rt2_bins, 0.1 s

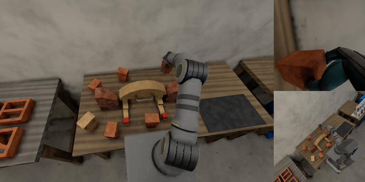R 669 -188 140, 14 -53 -84, 97 25 1, 52, tips 16 9 104, 18 74 106, 3 73 105. Base. Head -8 55. Camera 13 148 772, 57 -8 -82, -14 -99 0

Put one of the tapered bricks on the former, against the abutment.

0 116 131 140 137 130 125 138 128 128 128 128 128 128 128 128 128 128 128 128 128 128
